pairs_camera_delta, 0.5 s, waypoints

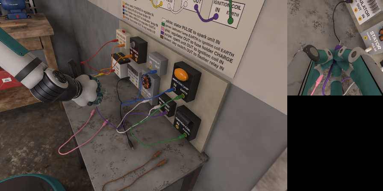R -175 -12 701, 26 5 96, 81 53 -25, 7, tips 0 -12 146, 8 -3 145, 6 8 145, -5 11 145, -10 -5 145. Base. Camera 553, 5 -80 -59

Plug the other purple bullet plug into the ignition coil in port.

position x=+10 y=+19 z=-39 rotation rx=+0.7 ry=+13.0 rz=+9.4 grip=-7 thumb thumb_x=+0 thumb_y=+7 thumb_z=-4 index index_x=-9 index_y=+3 index_z=-6 middle middle_x=-5 middle_y=-7 middle_z=-5 ring ring_x=+3 ring_y=-9 ring_z=-4 little little_x=+10 little_y=+5 little_z=-6 | base forward=+0 left=+0 turn_left=+0.0
